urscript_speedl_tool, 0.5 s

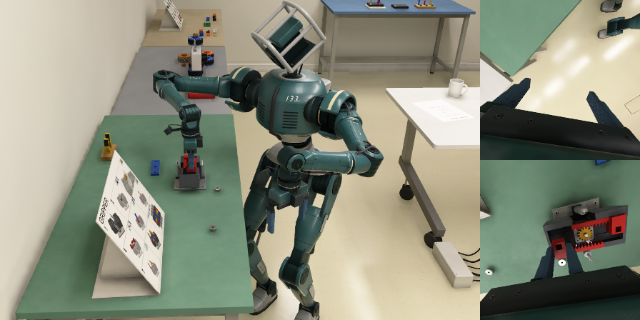R -173 934 1740, 0 100 0, -5 0 100, 23. L 148 872 1274, 0 100 0, 80 0 60, 110. Base. Camera 1046, 1 46 89, 100 -1 0

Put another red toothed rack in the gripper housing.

speedl(in_tool([0.004, -0.004, 0.011, 0.00, 0.00, 0.00]), a=5) # right
rq_move(233) # right
speedl(in_tool([0.000, 0.000, 0.000, 0.00, 0.00, 0.00]), a=5) # left
rq_move(0) # left
set_base([0.000, 0.000, 0.000])
